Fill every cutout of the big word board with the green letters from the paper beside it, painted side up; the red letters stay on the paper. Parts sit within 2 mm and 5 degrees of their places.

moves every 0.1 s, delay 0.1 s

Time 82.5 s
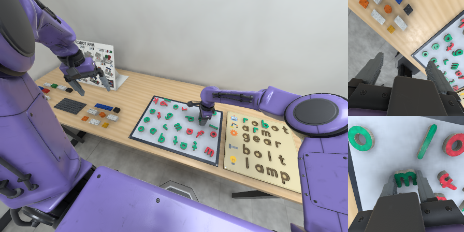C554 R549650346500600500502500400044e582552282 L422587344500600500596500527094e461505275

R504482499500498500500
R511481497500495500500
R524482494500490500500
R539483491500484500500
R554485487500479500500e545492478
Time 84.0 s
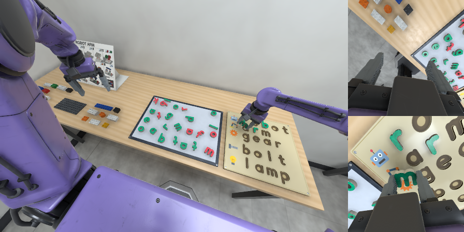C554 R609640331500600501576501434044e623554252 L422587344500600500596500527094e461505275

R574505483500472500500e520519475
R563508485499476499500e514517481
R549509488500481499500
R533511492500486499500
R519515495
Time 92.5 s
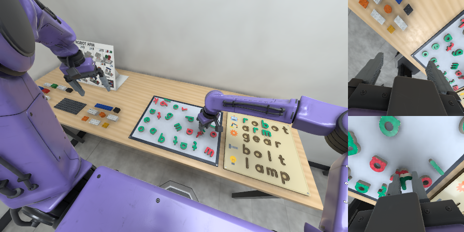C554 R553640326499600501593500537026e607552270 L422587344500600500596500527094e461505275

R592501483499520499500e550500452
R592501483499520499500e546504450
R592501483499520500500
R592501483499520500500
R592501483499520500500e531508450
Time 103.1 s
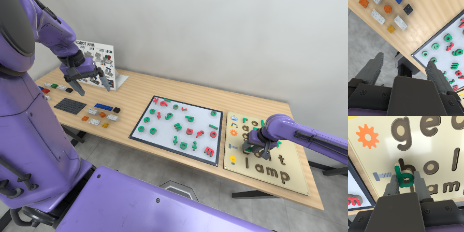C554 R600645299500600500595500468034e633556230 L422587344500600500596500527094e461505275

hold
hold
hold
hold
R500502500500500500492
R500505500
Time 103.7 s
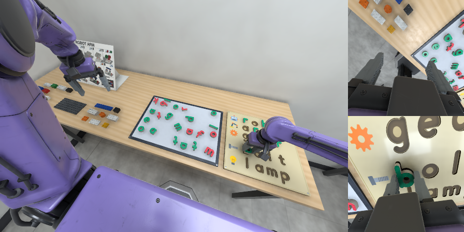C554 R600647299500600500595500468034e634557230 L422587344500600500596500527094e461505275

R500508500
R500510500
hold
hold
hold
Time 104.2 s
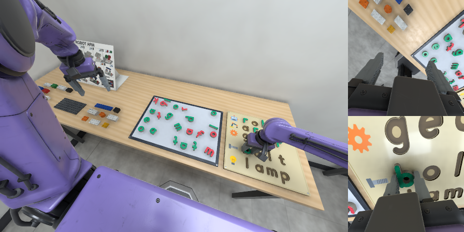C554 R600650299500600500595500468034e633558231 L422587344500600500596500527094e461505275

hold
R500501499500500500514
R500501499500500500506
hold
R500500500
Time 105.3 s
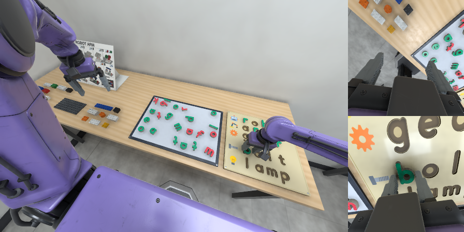C554 R600645300500600500595500468040e633555232 L422587344500600500596500527094e461505275

R474487552500499500500
R467490564
R463494572500498500505e461498568
R460497576e455505568
R459499577501498501500e451513565
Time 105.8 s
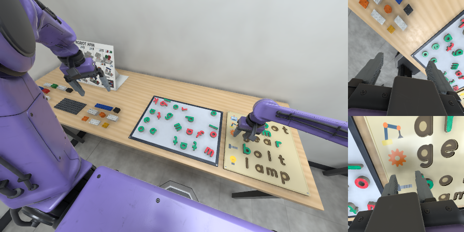C554 R588641324501600499595499469045e621552255 L422587344499600500596500527094e461505275

R458501578501498501500e446519561
R460504575
R463507570
R468511559501499500500
R476513545
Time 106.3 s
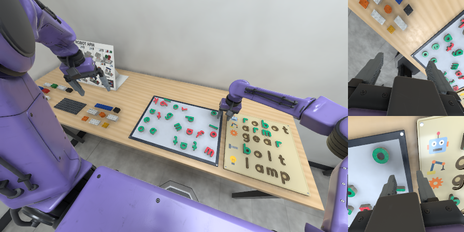C554 R576642350500600499596500470045e599561277 L422587344499600500596500527094e461505275

R484512530502499500500
R492508517
hold
hold
hold
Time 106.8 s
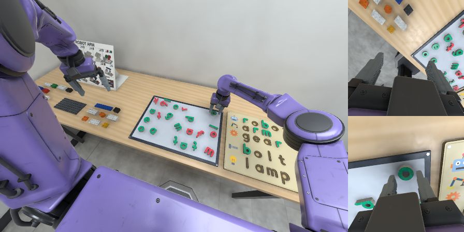C554 R570645360500600500596500471045e591567282 L422587344500600500596500527094e461505275

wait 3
R501500500
hold
R501500500
hold
hold
R500507500
R500514500
R500516500
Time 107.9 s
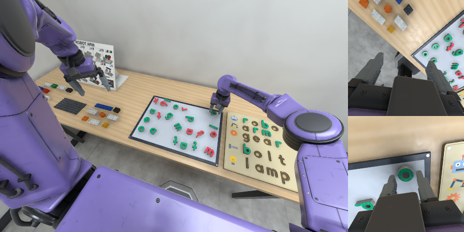C554 R570646360500600500596500471045e591567282 L422587344500600500596500527094e461505275

R500512501
hold
R500503500500500500488
hold
hold
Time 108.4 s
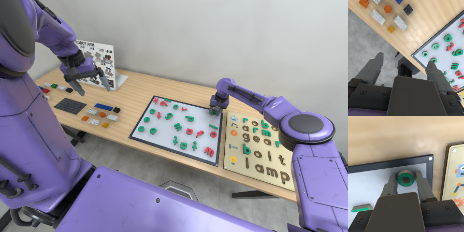C554 R571650360500600500596500471035e590569282 L422587344500600500596500527094e461505275

R500500500
R500499500
R500492500
R501485499
R504480494e513488494
R509481486
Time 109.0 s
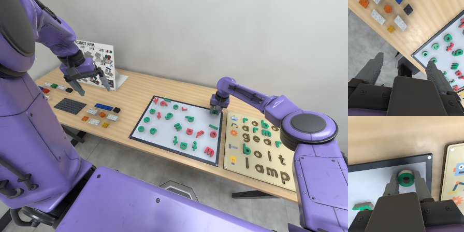C554 R571647360500600500596500471036e591567282 L422587344500600500596500527094e461505275

R518482473
R527484461
R535487448
R541491438e558475452
R544495432e558480445
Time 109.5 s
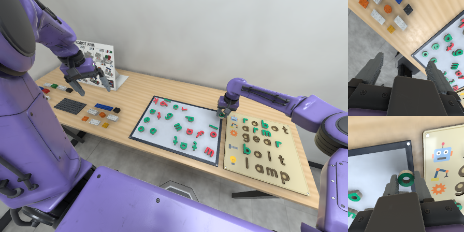C554 R580641345500600501596500472036e607557271 L422587344500600500596500527094e461505275

R546498429e556488440
R546500429
R547501428
R546501429
R545502429e536509426
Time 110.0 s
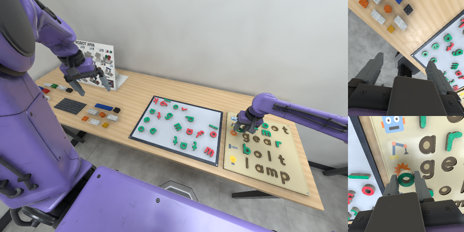C554 R598640319500600501596500471036e627553246 L422587344500600500596500527094e461505275

R543504433e530515426
R539507439e524522430
R531509452e516523444
R523511464e510520458
R514515478
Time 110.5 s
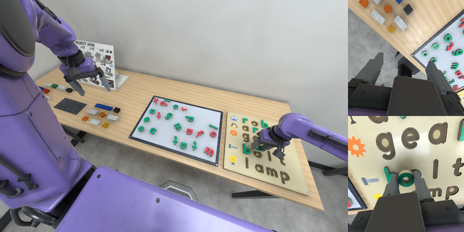C554 R612642297500600501596501471036e636560221 L422587344500600500596500527094e461505275

R507517488
R503514495
hold
hold
hold
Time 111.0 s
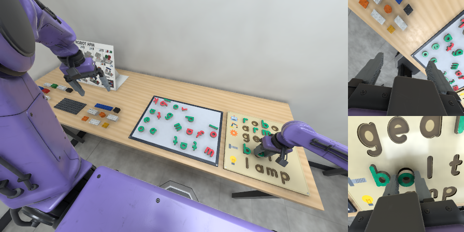C554 R613647294500600500596500471036e636562219 L422587344500600500596500527094e461505275

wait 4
R499500500
hold
hold
R500502500500500500492
R500505501
R500508501
R499509501
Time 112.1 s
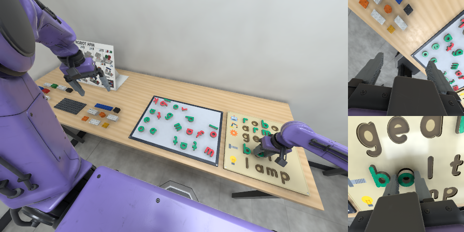C554 R613648294500600500596500471035e636562220 L422587344500600500596500527094e461505275

R500507500
hold
R500502499
hold
hold
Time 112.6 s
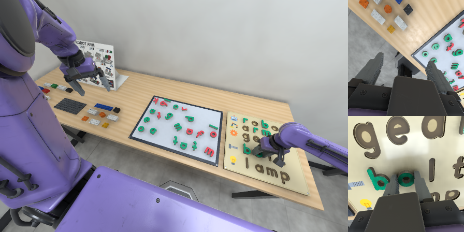C554 R613650294500600500596500471035e636563220 L422587344500600500596500527094e461505275

hold
R500501500500500500514
R500501500500500500506
hold
hold
R500498500
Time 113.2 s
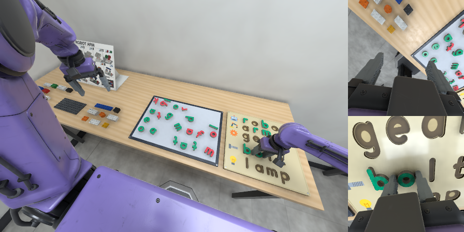C554 R613650294500600500596500471041e636563220 L422587344500600500596500527094e461505275

R500491500
R499483500500499500500
R495480501500496500500
R489482501500492500500
R478485503500486500500
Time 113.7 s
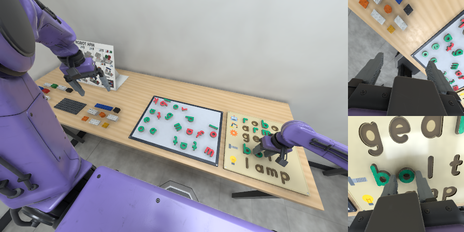C554 R612645294500600500597500474041e636561219 L422587344500600500596500527094e461505275

R467486504500480500500
R457488506500474500500e495488522
R449491507500470500518e493488529
R445494507500468500500e491488534
R442497507500467500500e488488539
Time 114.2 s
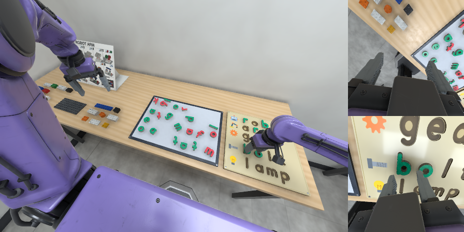C554 R597641297500600500600500507059e634557227 L422587344500600500596500527094e461505275

R442498508500466500500e486489541
R441499507500466501500e483491543
R441499508500466501500e481492543
R441500507500466501500e478494544
R441500507500466501500e475495544
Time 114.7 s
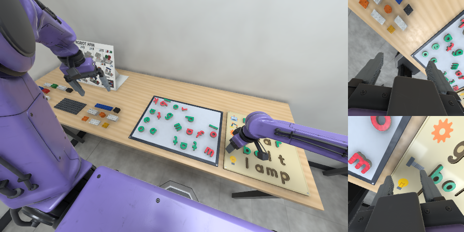C554 R575640300500600500587500549059e628553244 L422587344499600500596500527094e461505275

R441500507500466501500e473499544
R441500508500466500500e472502543
R441501508500467500500
R441502508500467501500
R442504508500467501500
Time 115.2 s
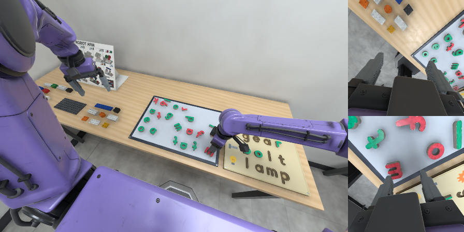C554 R550641304501600499553500585059e617553261 L422587344499600500596500527094e461505275

R446507507500468501500e466511535
R452510506501471501500e468514531
R462512505501477501500e474514524
R472511504501483501500e481512517
R484508503501489500500e489509510
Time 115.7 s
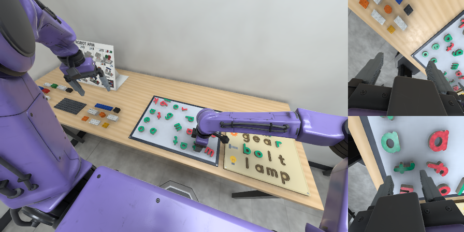C554 R535644306500600500524500597059e605557273 L422587344500600500596500527094e461505275

R492504501e495506505
Re498502502
hold
hold
hold
R500508500
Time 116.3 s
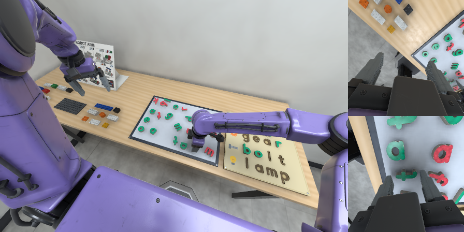C554 R533645306500600500519500598059e603559274 L422587344500600500596500527094e461505275

R500514500
R500516500
R500512500
hold
R501503500500500500488
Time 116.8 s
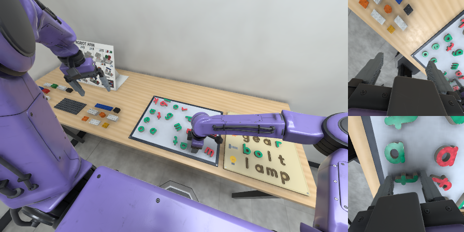C554 R533650306500600500519500598058e603561275 L422587344500600500596500527094e461505275

hold
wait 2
R500499500
R500492500
R501485500500501500500
R505482499500505500500
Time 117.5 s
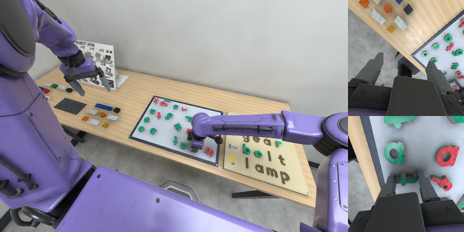C554 R533649306500600500519500598050e603560275 L422587344500600500596500527094e461505275

R511483498500511500500e511489490
R521485496500520500500e517488485
R531485495500528500500e524486478
R543487493500536500500e529484471
R550490491499542500500e534485465
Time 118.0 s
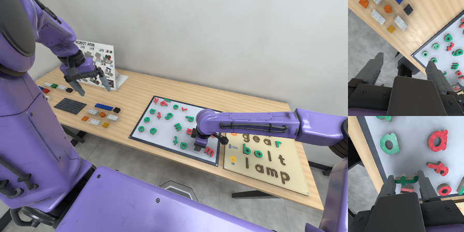C554 R539643305500600501539499592050e609554268 L422587344500600500596500527094e461505275

R555494490499546500500
R557496490499547500500
R558498490500548500500e532492457
R558499490500548500500e530495456
R558500490500548500500e528499455
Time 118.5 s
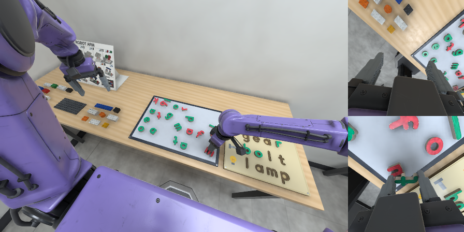C554 R562640301500600500588500548050e622550253 L422587344500600500596500527094e461505275

R559500490500548500500e525499454
R559500490499548500500e523502454
R559500490499548500500e520504455
R559500490499548499500e518507456
R559501490499548499500
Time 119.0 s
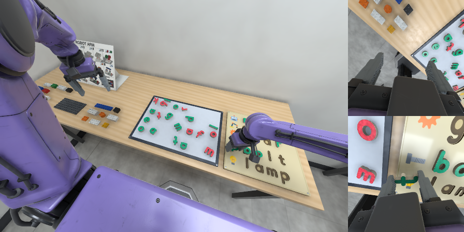C554 R582640297499600500600501493050e631551235 L422587344500600500596500527094e461505275

R559501490499548499500
R559501489500548499500
R559500489500548499500e510515459
R559500489500548499500
R559500490499548500500
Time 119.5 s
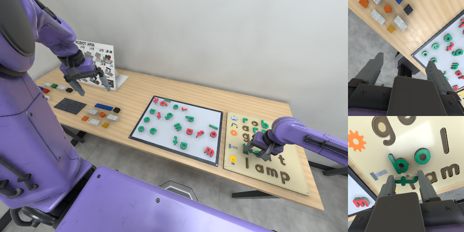C554 R607640293500600501572501431050e635556219 L422587344500600500596500527094e461505275

R559501490499548500500
R560502490499547500500
R559503490500547499500e502519476
R556505490500545499500e502519479
R550507491500541499500
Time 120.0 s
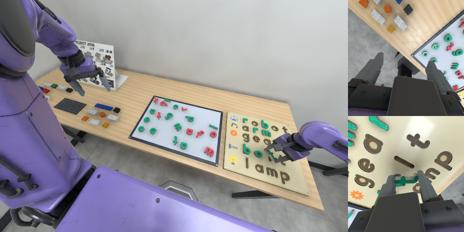C554 R627641289499600500524501403050e636563208 L422587344500600500596500527094e461505275

R541508493499533499500
R530509495499525499500
R518513497
R509515498500508500500
R504513499
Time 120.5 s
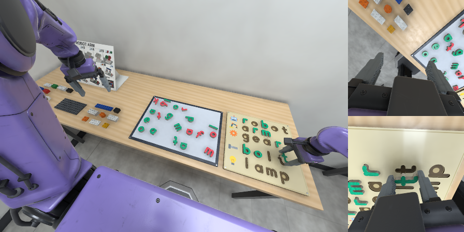C554 R640645287500600500486500401050e636566207 L422588344500600500596500527094e461505275

hold
hold
hold
hold
R500500500500500499492
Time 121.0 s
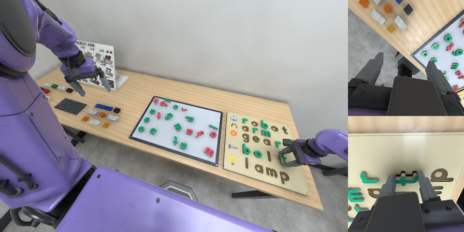C554 R640648286500600500485500401050e636566207 L422588344500600500596500527094e461505275

R501501500500499499500
R501503500
R501505500500499500504
R500507500
R500508500
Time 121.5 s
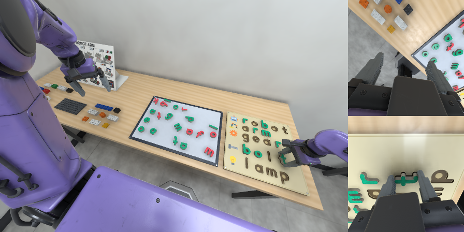C554 R641649286500600500486500401049e636565208 L422588344500600500596500527094e461505275

R500507500
hold
hold
hold
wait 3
R500501500500500500514
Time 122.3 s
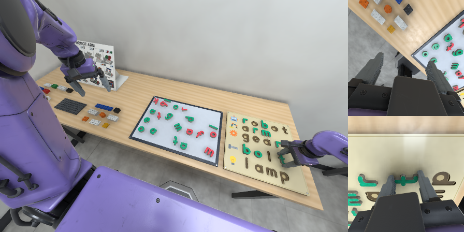C554 R641651286500600500486500401049e636565208 L422588344500600500596500527094e461505275

R500501500500500500506
hold
hold
R500495500
R500486500
R496481502500501500500
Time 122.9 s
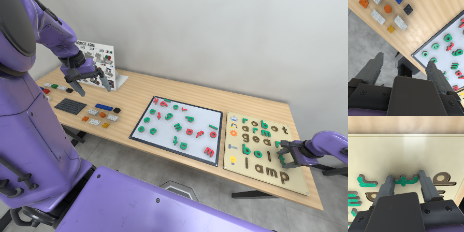C554 R641650286500600500486500401055e636565208 L422588344500600500596500527094e461505275

R491480506500502500500
R480482512500503500500
R468483520500505500500
R454486528500507500500e495473534
R443489535500508500500
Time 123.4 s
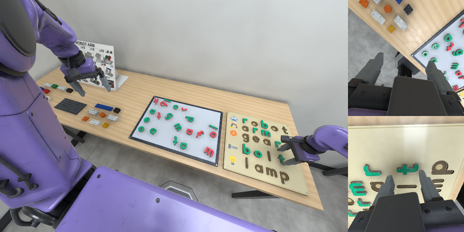C554 R633642292500600500481500402055e636560213 L422588344499600500596500527094e461505275

R436494539500509500464
R432496542500509501500
R430499542500509501500e476473564
R429500542500510501500e472479564
R429501542501510501500e468485562
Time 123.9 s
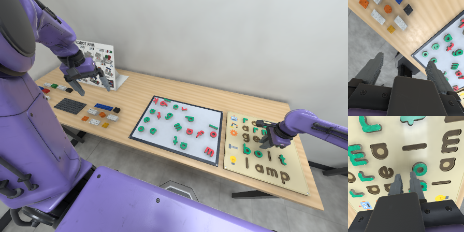C554 R611640306501600499471499404019e629547236 L422587344499600500596500527094e461505275

R429501543501510501500e464488561
R429501543501509501500e456487560
R428502543501509501500e444483560
R431504541501509501500e435481557
R436508538501509500500e429483551
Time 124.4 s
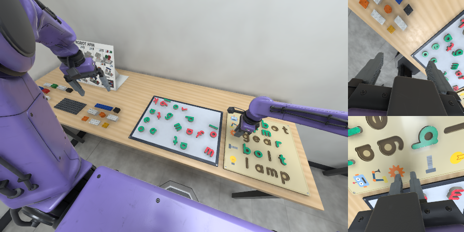C554 R585641322500600499459499409019e611541260 L422587344499600500596501527094e461505275

R447511533501508500500e434489542
R460513526501506500500e445495531
R474511517e461498520
R486507510501502501500
hold
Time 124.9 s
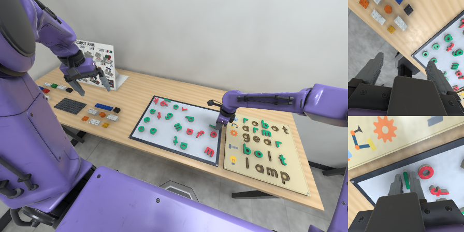C554 R567645333500600499451500413019e592538272 L422587344500600500596500527094e461505275

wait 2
R500500500
hold
R500504500
R500510499500501500500e491501504
R500514499e487501506
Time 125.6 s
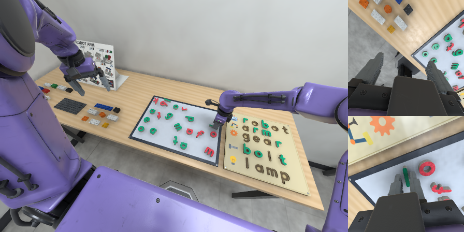C554 R566646334500600500450500413019e591539273 L422587344500600500596500527094e461505275

R500513499e485500506
R499508500
hold
R500501500500500500481
hold
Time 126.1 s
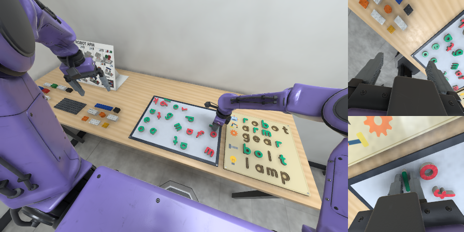C554 R566650334500600500450500414019e587539274 L422587344500600500596500527094e461505275

hold
hold
R500496500
R500489500e493490496
R501484498500498500500e493486494
R503484495500494500500
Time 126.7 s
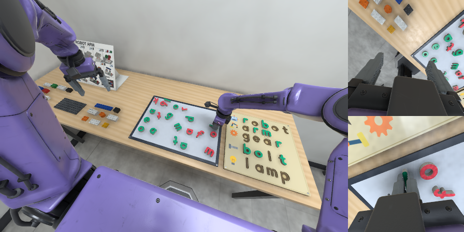C554 R566648334500600500450500414009e585537274 L422587344500600500596500527094e461505275

R506486490500488499500
R510487485500482500500
R514488479500476500500
R518489473500471500500e528488478
R520491469500467500500e532490476
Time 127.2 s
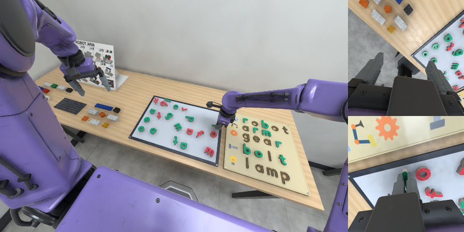C554 R569643329500600500468500405009e590531268 L422587344500600500596500527094e461505275

R521493467500465500500e534492474
R521495466500464500500e533494473
R521497466500464500500e533497473
R522499465499464500500e533499472
R522499465499464499500e533501471
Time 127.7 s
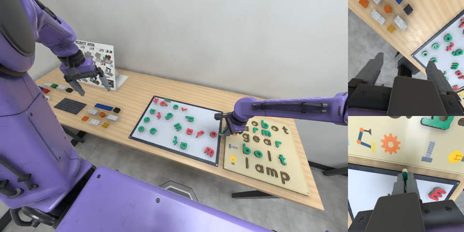C554 R577640316500600501513501401009e603529257 L422587344500600500596500527094e461505275

R522500465499464499500
R522500465500464500500
R521501466500465500500
R522502465500465500500e531509463
R522503465499464500500e530512462
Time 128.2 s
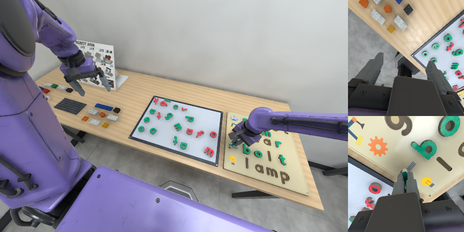C554 R585641303500600501557501418009e615531245 L422587344500600500596500527094e461505275

R522503465499464500500e530515461
R521505467499465499500e527516462
R519506470500468499500
R516507475500473499500
R512507480500478500500
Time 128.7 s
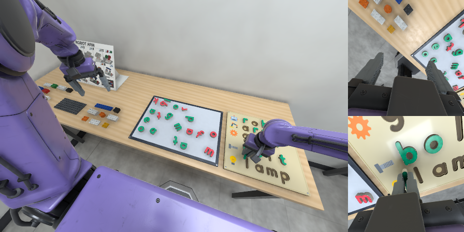C554 R593642290500600500588500452009e625536230 L422587344500600500596500527094e461505275

R508509486500485500500
R505514492
R502514496
R501511499
hold
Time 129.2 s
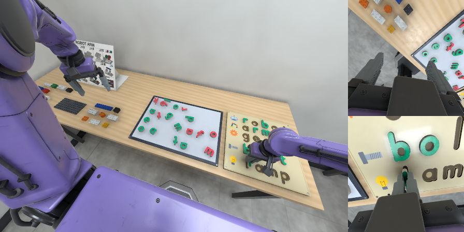C554 R596646286500600500595500468009e627539228 L422587344500600500596500527094e461505275

hold
hold
hold
R499502499
R499504499
R499507499500499500500
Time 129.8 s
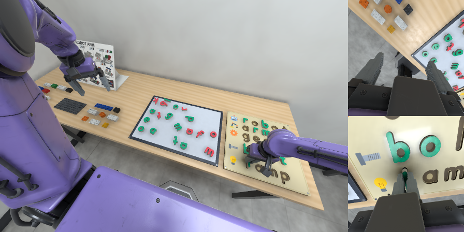C554 R596647286500600500595500467009e627540228 L422587344500600500596500527094e461505275

R500509499
R500507500e502505503
hold
hold
hold
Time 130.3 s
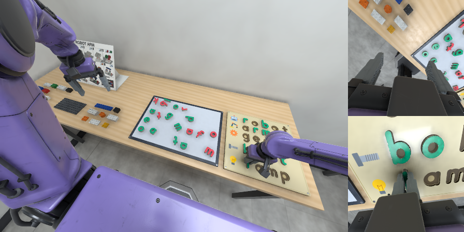C554 R596650285500600500595500468009e628541229 L422587344500600500596500527094e461505275

hold
R500501500500500500514
R500501500500500500506
hold
hold
